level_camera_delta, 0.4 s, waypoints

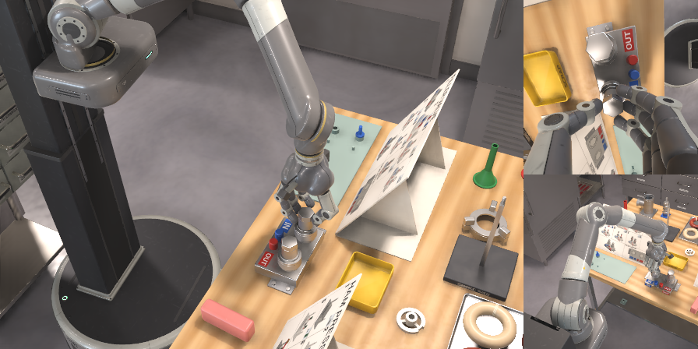R 65 1091 972, 0 100 0, -75 0 66, 32, tips 0 -25 174, 30 17 174, 0 30 178, -30 17 174. Camera 1206, -3 70 71, 100 4 0

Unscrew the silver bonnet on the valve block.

R498499503500423500485t500522492i500495500m500478495r500495500
